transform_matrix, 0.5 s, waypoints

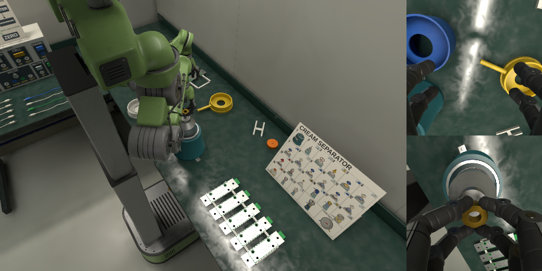R 256 0 1060, 0 0 -100, 94 -35 0, 5, tips 20 -8 145, 18 13 145, -18 8 145, -18 -7 146. L 415 245 1001, -1 1 -100, 98 18 0, 94, tips 18 55 147, 18 -55 147, -18 -55 146, -18 55 146. Base. Camera -136 -773 1919, 34 54 -77, 83 -55 -2
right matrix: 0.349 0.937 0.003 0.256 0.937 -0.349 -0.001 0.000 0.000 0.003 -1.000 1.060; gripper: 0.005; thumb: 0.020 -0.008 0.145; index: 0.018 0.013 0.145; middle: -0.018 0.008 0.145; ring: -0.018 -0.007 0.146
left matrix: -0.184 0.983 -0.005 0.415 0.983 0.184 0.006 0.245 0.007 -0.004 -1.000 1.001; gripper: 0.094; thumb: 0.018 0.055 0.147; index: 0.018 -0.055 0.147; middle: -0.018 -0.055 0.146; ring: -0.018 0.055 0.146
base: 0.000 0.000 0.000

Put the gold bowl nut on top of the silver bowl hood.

right matrix: 0.344 0.939 -0.002 0.254 0.939 -0.344 0.001 0.001 0.000 -0.002 -1.000 1.059; gripper: 0.000; thumb: 0.016 0.013 0.133; index: 0.024 -0.026 0.117; middle: -0.012 -0.022 0.126; ring: -0.012 0.026 0.124
left gripper: 0.095; thumb: 0.018 0.056 0.147; middle: -0.018 -0.056 0.146; ring: -0.018 0.056 0.146
